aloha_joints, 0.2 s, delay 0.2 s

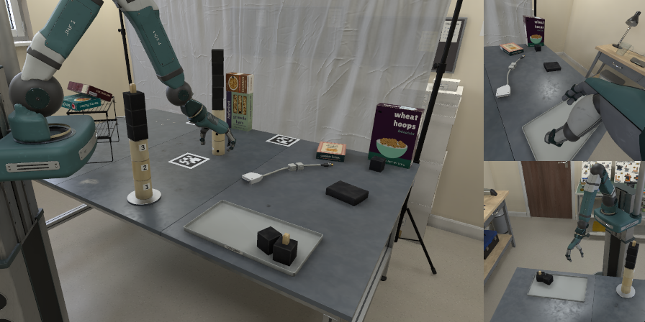R joints -19 28 130 -16 43, 514 195 318, 1 44 -90, 96 -24 -11, 73, tips 15 3 125, 21 90 126, 4 90 125. Torso joints 819. Base. Camera 394 -917 730, 17 90 -39, 98 -18 1
[-0.336, 0.483, 2.270, -0.280, 0.757, 0.76, 0.015, 0.003, 0.125, 0.021, 0.090, 0.126, 0.004, 0.090, 0.125, 0.819, 0.000, 0.000, 0.000]

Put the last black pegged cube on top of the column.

[-0.168, 0.686, 2.132, -0.358, 0.752, 0.76, 0.015, 0.003, 0.125, 0.021, 0.090, 0.126, 0.004, 0.090, 0.125, 0.819, 0.000, 0.000, 0.000]
